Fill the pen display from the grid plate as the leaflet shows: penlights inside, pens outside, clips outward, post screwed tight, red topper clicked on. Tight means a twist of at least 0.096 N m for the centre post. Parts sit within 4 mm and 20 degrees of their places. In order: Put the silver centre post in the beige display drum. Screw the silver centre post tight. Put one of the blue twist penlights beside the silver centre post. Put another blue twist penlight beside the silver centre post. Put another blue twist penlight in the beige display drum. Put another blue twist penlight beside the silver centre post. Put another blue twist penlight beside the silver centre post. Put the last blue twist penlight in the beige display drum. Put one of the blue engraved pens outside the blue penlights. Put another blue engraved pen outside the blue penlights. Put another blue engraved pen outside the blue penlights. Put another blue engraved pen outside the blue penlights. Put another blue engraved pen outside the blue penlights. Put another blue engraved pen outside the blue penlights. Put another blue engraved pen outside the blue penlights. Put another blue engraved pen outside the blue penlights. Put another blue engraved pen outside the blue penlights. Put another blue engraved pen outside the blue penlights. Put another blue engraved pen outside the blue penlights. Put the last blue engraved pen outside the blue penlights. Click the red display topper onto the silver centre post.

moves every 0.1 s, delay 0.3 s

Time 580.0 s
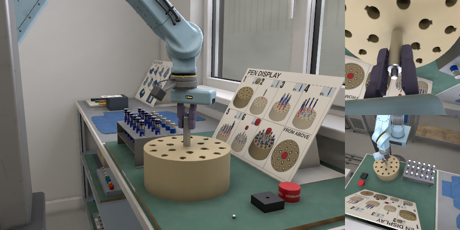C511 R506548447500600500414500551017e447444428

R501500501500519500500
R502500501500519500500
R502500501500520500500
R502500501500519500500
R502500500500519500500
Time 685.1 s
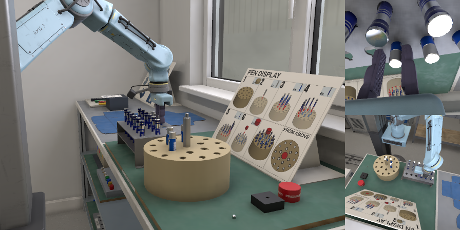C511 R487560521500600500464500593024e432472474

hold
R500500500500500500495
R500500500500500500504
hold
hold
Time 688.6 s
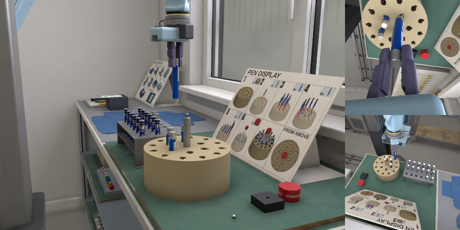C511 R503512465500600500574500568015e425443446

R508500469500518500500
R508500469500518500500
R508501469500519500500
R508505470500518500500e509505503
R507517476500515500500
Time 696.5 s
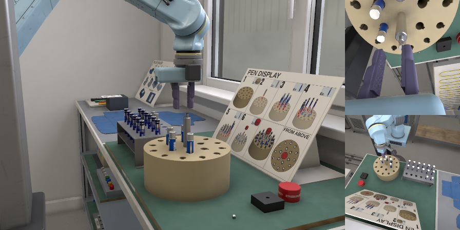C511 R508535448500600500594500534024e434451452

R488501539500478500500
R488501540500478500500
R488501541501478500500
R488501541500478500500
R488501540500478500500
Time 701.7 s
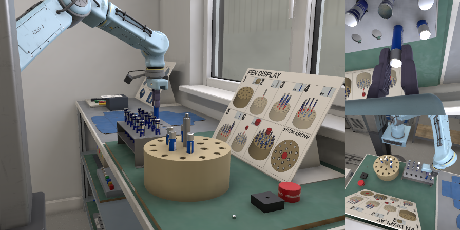C511 R484547530500600500464500593015e430472474

R505464486500504500500
R509469478500506500500
R512479470500508500500
R514489465500509500500e497483485
R515496462500509500500
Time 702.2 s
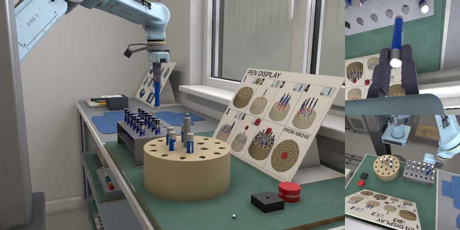C511 R486526525500600500468500595015e429463468

R515500462500510500500
R516500462500510500500
R516500462499510500500
R515500462499510500500
R516500462500510500500
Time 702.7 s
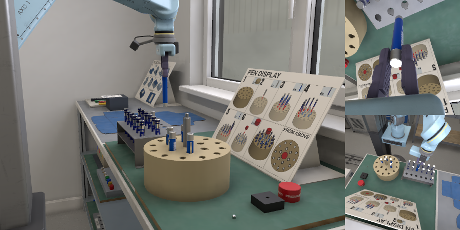C511 R494521505500600501485499599015e429454459

R516500462500510500500
R516500461500510500500
R515500462500510500500
R515500462500510500500
R516500462499510500500
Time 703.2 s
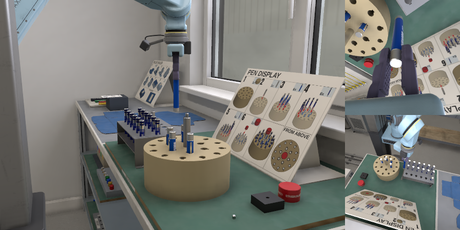C511 R502521484500600500504500600015e431449451

R516500462499510500500
R516500462500510500500
R515500462500509500500
R515501462500509500500
R514504464500510500500
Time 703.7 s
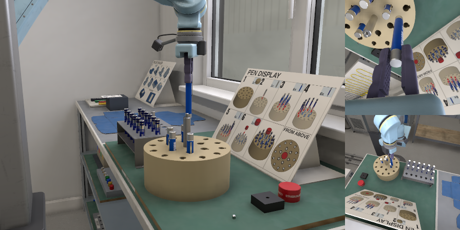C511 R510522465500600500521500598015e435446444

R512516471500508500500
R509527480500505500500
R505527489
R501519496500501500500
R499509500
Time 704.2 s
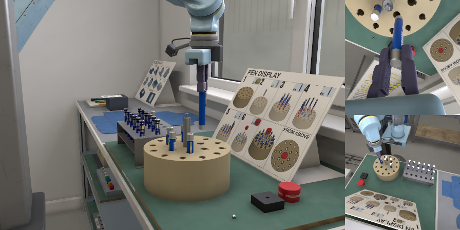C511 R518526445500600501538499592015e441446440

R500503500
hold
R500500500
hold
R500502501499500500500
R500505501
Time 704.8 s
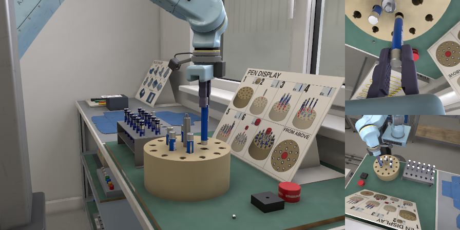C511 R519534443500600500540499592015e444449441

R500506501
R500505500
R500504500
R500503500
R500503500
R500503500
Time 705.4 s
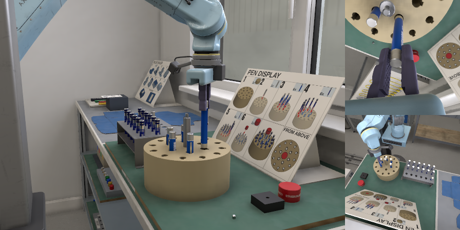C511 R519536443500600500540500592015e445450442

R500504500
R500505500
R500506500
R500506500
R500505500
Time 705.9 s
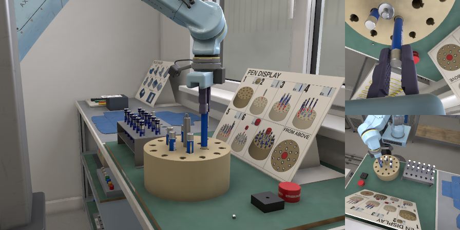C511 R519538443500600500540500592015e446450442

R500505500
R500506500
R500506500
R500505500
R500505500
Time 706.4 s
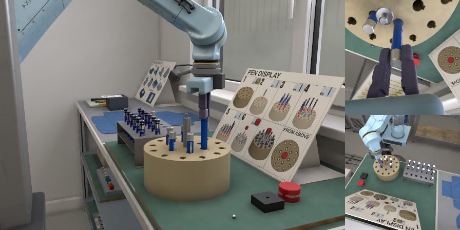C511 R519541443500600500540500592015e447451443

R500506500
R500506500
R500505500
R500505500
R500506500
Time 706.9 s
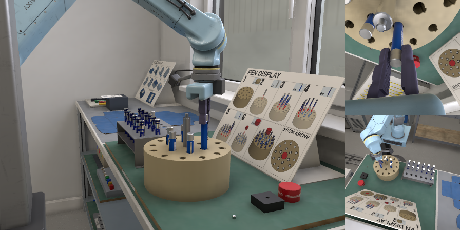C511 R519544443500600500540500592015e448453444

R500506500
R500505500
R500505500
R500505500
R500505500
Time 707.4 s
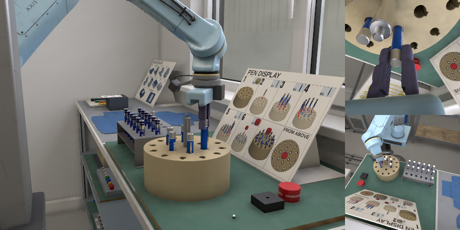C511 R519547444500600500540500592015e449454445

R500506500
R500506500
R500506500
R500505501
R500506501
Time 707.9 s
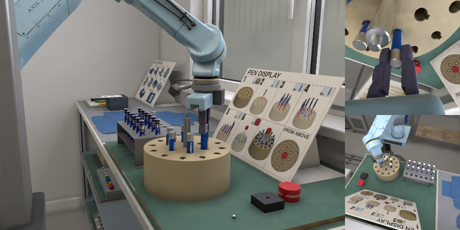C511 R519550443500600500540500592015e450455445

R500505500
R500503500
R500502500
R500502500
R500502500
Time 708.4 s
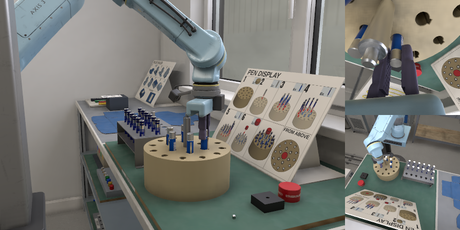C511 R519553444500600499540500592015e451456446

R500500500
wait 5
R500500500500500500515
R500500500500500500509
hold
hold
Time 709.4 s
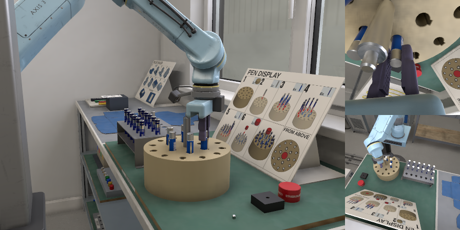C511 R519554444500600500540500592015e451456446

R500500501
R501499502
hold
hold
hold
R500493500
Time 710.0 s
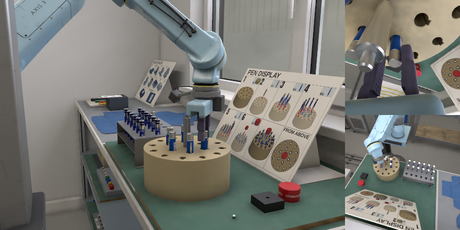C511 R519554444500600500540500592024e451457446

R499483501
R498471503
R497464506500498500500
R493466516500496500500
R488475527500494500500
R486487535500492500500
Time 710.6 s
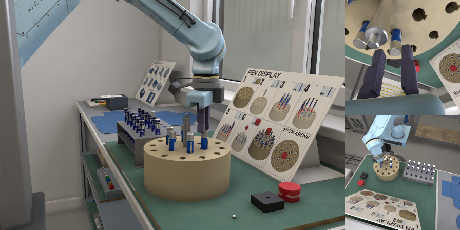C511 R519547445500600500540500592024e448454445

R485496538500491501500
R484500539500491501500
R483501539500491500500
R483501539500491500500
R484501540500490500500
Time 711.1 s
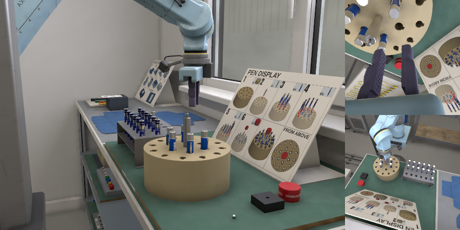C511 R513535459500600500528500596024e440450446

R484501540500490500500
R483501540501491500500
R483502540501491500500
R484501540500491500500
R484501541500491500500
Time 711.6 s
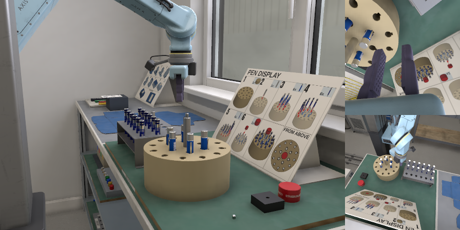C511 R505536479500600499512501599024e434452453

R484501540500491500500
R484501540500490500500
R485501540501490500500
R485501539501491500500
R484501539500491500500
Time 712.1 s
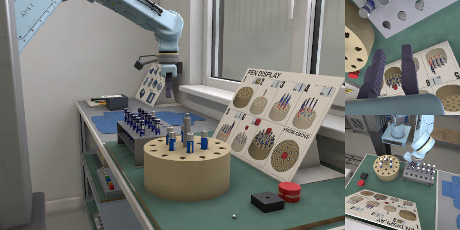C511 R495536503500600500494500600024e431457461

R484502540500491500500
R484503540500491500500
R485506538501491500500
R485512535501492500500
R490523524500495500500
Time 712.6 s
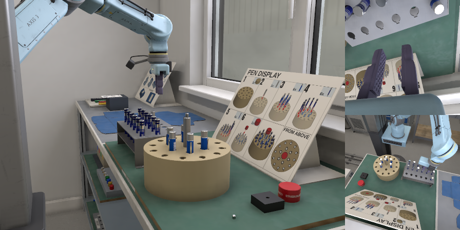C511 R486537525500600500476500597024e429465470

R495533513500497500500
R498531505
R499522501
R500510500
hold
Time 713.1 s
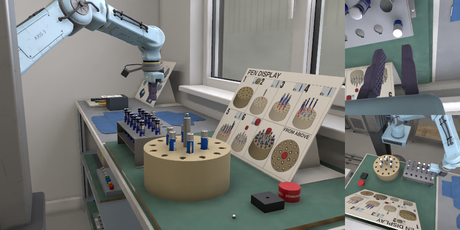C511 R480546540500600500464500593024e430477478

R500500499
hold
R500500500
R500503500
R500505499
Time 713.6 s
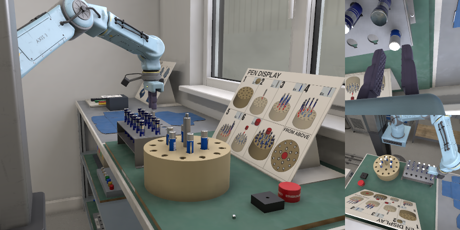C511 R480552540500600500464500593024e430479479

R500509499
R501511499
R501513500
R500513500
R500510499
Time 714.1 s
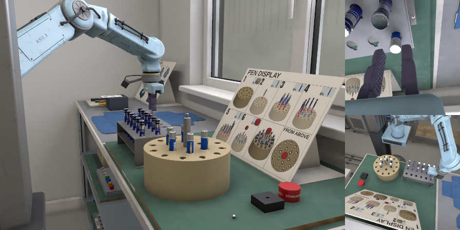C511 R480554540500600500464500593024e430480480

R501506498
hold
R500501499
hold
hold
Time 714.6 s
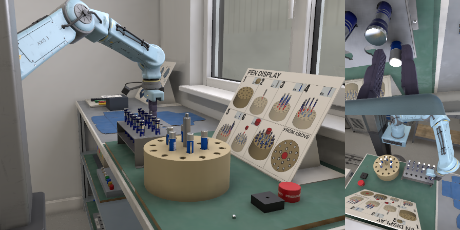C511 R480560539500600500464500593024e431482480

hold
R500500500500499500487
hold
hold
hold
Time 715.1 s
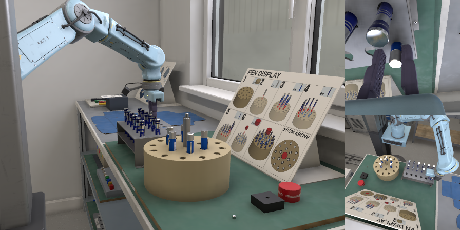C511 R480560539500600500464500593024e431482480

hold
R500500500500500500495
R500500500500500500504
hold
hold
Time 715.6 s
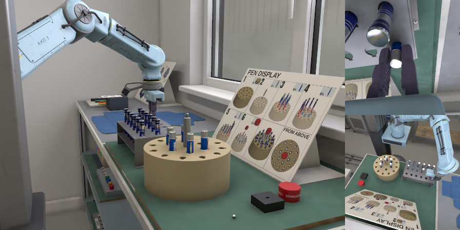C511 R480560539500600500463500593015e431482480

R500493500
R500484500
R500471500
R500463500
R500459500
R500459500
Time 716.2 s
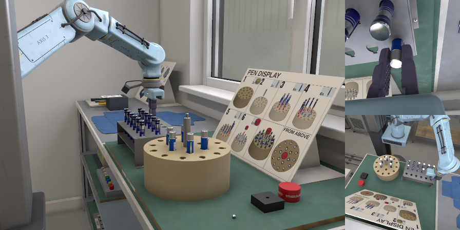C511 R480557539500600500463500593015e430480480

R501460498
R502461494
R506464486500499500500
R509470479500498500500
R512480471500497500500
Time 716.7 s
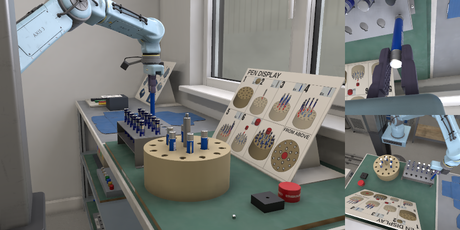C511 R480536539500600500463500593015e430473475

R514489466500497500500
R516494463500497500500
R516498463500497500500e500482483
R515500463499497500500
R515500463499496500500
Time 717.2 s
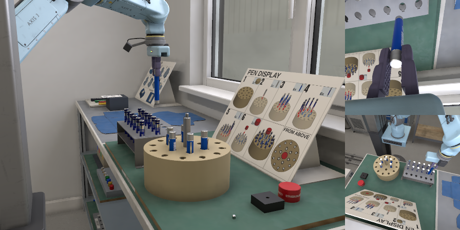C511 R485523528500600501460500592015e430462466

R516500463500496500500
R516500462500497500500
R516500462500497500500
R516500462500497500500
R516499462500497500500
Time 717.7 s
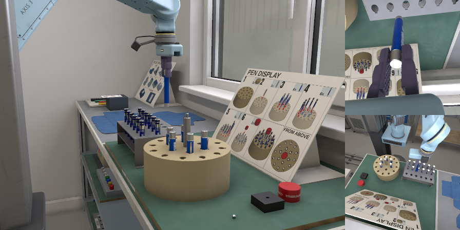C511 R494522505500600501454500589015e431453456

R516499462499497500500
R516499462499496500500
R516500462500496500500
R516500462500497499500
R515501462500497500500
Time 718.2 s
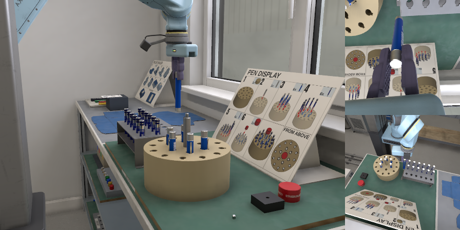C511 R503522485500600500449500586015e435447446

R515502463500497500500
R516505464500497500500
R513516470499497500500
R509526479
R504526489
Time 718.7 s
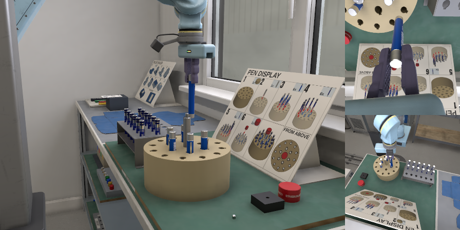C511 R511522464500600501443500582015e439444437

R501519496
R500510499
hold
hold
hold
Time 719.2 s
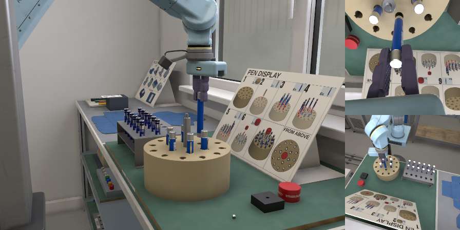C511 R515533454500600500441500581015e444446436

R500501501500499500500
R501503501
R501505501500499500500
R501505500
R500505500
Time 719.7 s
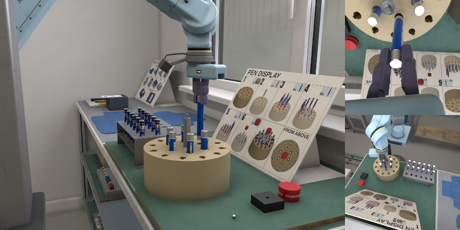C511 R515534454500600500440500580015e445446436

R500504500
R500503500
R500503500
R500504500
R500504500
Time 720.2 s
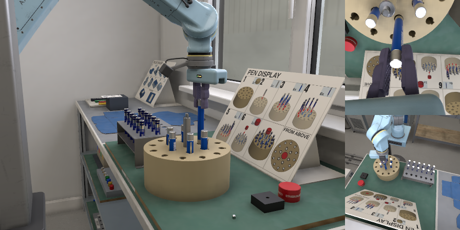C511 R516536454500600500440500580015e446447437

R500505500
R500506500
R500506500
R500505500
R500505500
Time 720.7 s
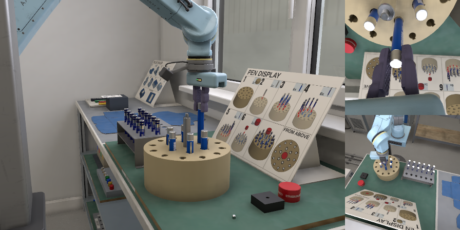C511 R516539454500600500440500580015e446448437

R500505500
R500505500
R500506500
R500506500
R500505500
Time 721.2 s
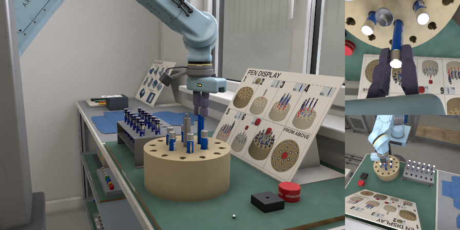C511 R516542454500600500440500580015e448449438

R500505500
R500506500
R500506500
R500505500
R500505500
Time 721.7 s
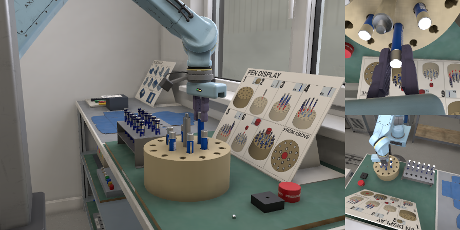C511 R516545454500600500440500580015e449450439

R500505500
R500506500
R500506500
R500506500
R500505500
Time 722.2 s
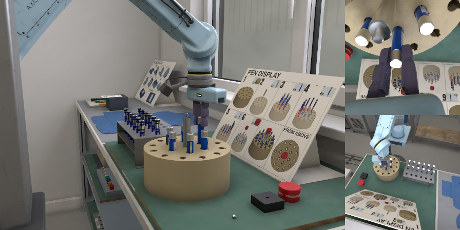C511 R516548454500600500440500580015e450451439

R500505500
R500506500
R500506501
R500505501
R500504500
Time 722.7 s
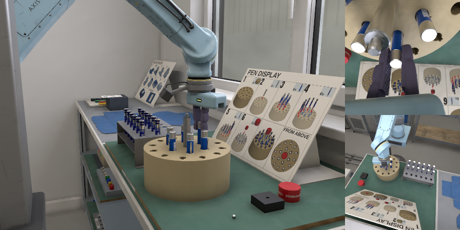C511 R516551454500600500440500580015e451452440

R500503500
R501502500
R501502500
R500502500
R500500500
